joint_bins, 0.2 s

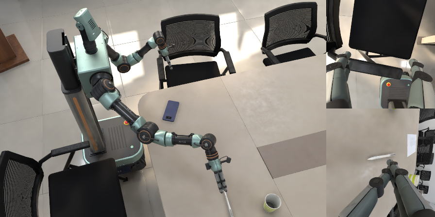R joints 45 46 50 -6 -75 64, 542 -797 61, 9 -71 -69, -7 -70 71, 0, tips 0 23 143, 12 23 157, -12 23 157. L joints 21 0 107 0 -113 90, 542 236 -29, 26 0 -97, 0 -100 0, 126, tips 0 75 145, 12 -74 147, -12 -74 147. Torso joints 518. Camera 170 -1320 1477, 12 60 -79, 97 -25 -4

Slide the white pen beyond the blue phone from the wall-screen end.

135 127 111 124 145 124 0 128 128 128 128 128 128 128 128 128 128 128 128 128 128 128 255 128 128 128 128 128 128 128 128 128 128
